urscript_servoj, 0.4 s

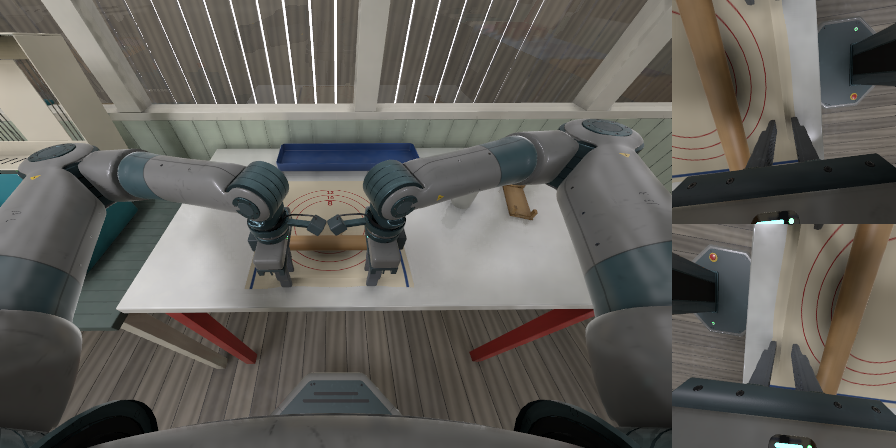R joints 90 28 -92 137 -92 88 17, 392 -83 853, 0 0 -100, 100 2 0, 28. L joints 85 33 -86 139 87 -94 17, 389 115 853, 0 0 -100, -100 -2 0, 28. Torso joints 610. Base. Head 0 49. Camera 132 0 1332, 66 0 -75, 0 -100 0
servoj([1.5717, 0.4929, -1.6134, 2.3827, -1.6064, 1.5383, 0.3037]) # right
rq_move(199) # right
servoj([1.4761, 0.5791, -1.5063, 2.4288, 1.5244, -1.6416, 0.2921]) # left
rq_move(199) # left
set_torso([0.610])
set_base([0.000, 0.000, 0.0000])
set_head([0.0002, 0.8509])

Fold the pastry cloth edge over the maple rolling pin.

servoj([1.5676, 0.4975, -1.6161, 2.3700, -1.6102, 1.5369, 0.2863]) # right
rq_move(208) # right
servoj([1.4720, 0.5828, -1.5087, 2.4136, 1.5191, -1.6393, 0.2727]) # left
rq_move(208) # left
set_base([0.000, 0.000, -0.0001])
